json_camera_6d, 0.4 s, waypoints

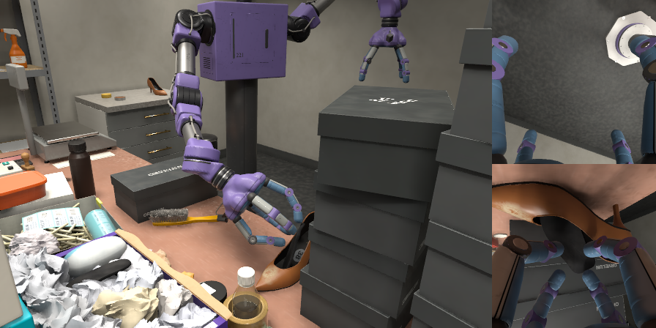R 99 154 842, 79 60 -12, 62 -77 17, 47, tips 0 -34 179, 33 0 179, 0 33 179, -33 0 179. L 544 -352 1402, 0 94 35, -89 16 -43, 195, tips 0 110 179, 110 0 179, 0 -110 179, -110 0 179. Camera 1297, 0 -94 -35
{"right": {"position": [0.099, 0.154, 0.842], "rotation": [-0.009, 0.211, 0.978, 0.615, -0.769, 0.172], "gripper": 0.047, "thumb": [0.000, -0.034, 0.179], "index": [0.033, 0.000, 0.179], "middle": [0.000, 0.033, 0.179], "ring": [-0.033, 0.000, 0.179]}, "left": {"position": [0.544, -0.352, 1.402], "rotation": [0.463, 0.308, -0.831, -0.886, 0.159, -0.435], "gripper": 0.195, "thumb": [0.000, 0.110, 0.179], "index": [0.110, 0.000, 0.179], "middle": [0.000, -0.110, 0.179], "ring": [-0.110, 0.000, 0.179]}}

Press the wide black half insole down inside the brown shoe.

{"right": {"position": [0.097, 0.112, 0.838], "rotation": [-0.095, 0.141, 0.986, 0.711, -0.684, 0.166], "gripper": 0.049, "thumb": [0.000, -0.034, 0.179], "index": [0.035, 0.000, 0.179], "middle": [0.000, 0.034, 0.179], "ring": [-0.034, 0.000, 0.178]}, "left": {"position": [0.544, -0.352, 1.402], "rotation": [0.463, 0.308, -0.831, -0.886, 0.160, -0.434], "gripper": 0.195, "thumb": [0.000, 0.110, 0.179], "index": [0.110, 0.000, 0.179], "middle": [0.000, -0.110, 0.179], "ring": [-0.110, 0.000, 0.179]}}
